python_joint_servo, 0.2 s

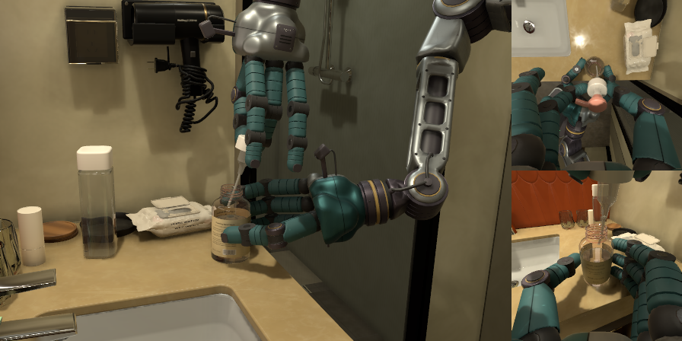R joints 16 89 22 101 153 68 -134, 819 152 65, 88 44 -18, 44 -90 -1, 65, tips 0 -48 231, 37 44 234, 0 45 234, -37 45 234. L joints -43 65 -59 86 35 46 118, 806 129 225, 14 9 -99, 70 -72 3, 37, tips 0 35 231, 37 -124 232, 0 -31 234, -37 -124 232. Torso joints 206. Camera 401 1000 424, 40 -88 -26, -91 -42 2
right.servo_j([0.283, 1.552, 0.380, 1.760, 2.670, 1.191, -2.331])
right.gripper.move(0.065)
right.move_thumb(0.000, -0.048, 0.231)
right.move_index(0.037, 0.044, 0.234)
right.move_middle(0.000, 0.045, 0.234)
right.move_ring(-0.037, 0.045, 0.234)
left.servo_j([-0.748, 1.132, -1.024, 1.509, 0.607, 0.805, 2.066])
left.gripper.move(0.037)
left.move_thumb(0.000, 0.035, 0.231)
left.move_index(0.037, -0.124, 0.232)
left.move_middle(0.000, -0.031, 0.234)
left.move_ring(-0.037, -0.124, 0.232)
torso.move(0.206)

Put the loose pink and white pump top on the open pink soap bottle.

right.servo_j([0.282, 1.552, 0.380, 1.760, 2.670, 1.191, -2.332])
right.gripper.move(0.050)
right.move_thumb(0.000, -0.027, 0.226)
right.move_index(0.037, 0.034, 0.232)
right.move_middle(0.000, 0.033, 0.232)
right.move_ring(-0.037, 0.032, 0.232)
left.servo_j([-0.705, 1.177, -1.049, 1.405, 0.661, 0.939, 2.271])
left.gripper.move(0.023)
left.move_thumb(0.000, 0.027, 0.229)
left.move_middle(0.000, -0.018, 0.231)
